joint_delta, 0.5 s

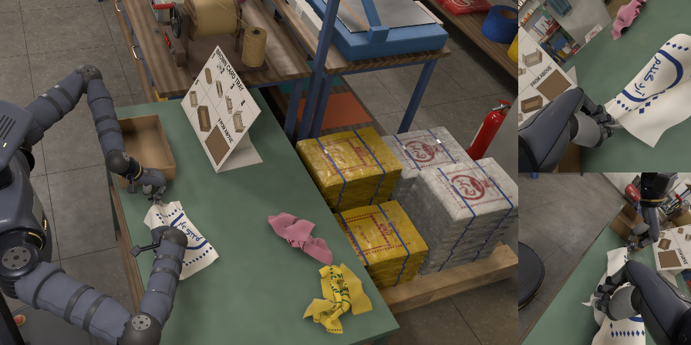R joints 90 50 -102 114 107 -46 -37, 429 -92 901, 0 3 -100, -1 100 3, 0, tips 15 34 125, 25 48 125, 7 49 126, -10 41 57, -22 41 52. L joints 100 41 -115 130 45 -75 101, 468 123 903, 2 0 -100, -100 -3 -2, 0, tips 15 -36 124, 24 -47 125, 5 -40 121, -10 -41 57, -22 -41 51. Torso joints 657. Base. Camera 226 -1037 2270, 33 62 -72, 93 -36 11

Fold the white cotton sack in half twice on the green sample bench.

R500499488500497510497501t503525490i495489495m498487492r499501499l500501499 L490498495497487502505500t503477490i496511495m499502498r500499500l501501500 T520
